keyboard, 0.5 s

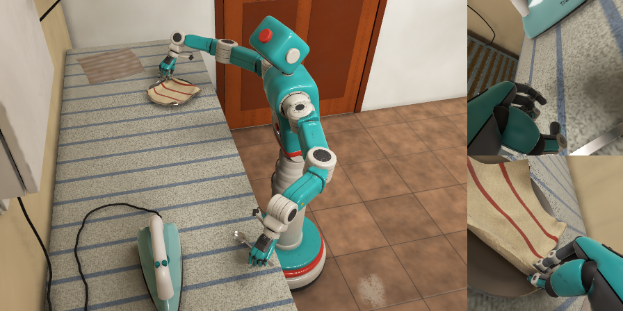R -257 961 1554, -8 100 3, -57 -2 -82, 0, tips 9 21 83, 13 30 82, 3 31 83, -8 28 80, -18 58 72. L 67 960 669, 0 100 0, 63 0 78, 15, tips 10 -14 72, 11 -48 73, 4 -29 49, -7 -26 44, -14 -26 39. Camera 994, 0 66 75, 100 -1 0

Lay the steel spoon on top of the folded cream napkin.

R> d1 f1 L> a7 f2 w34 e4
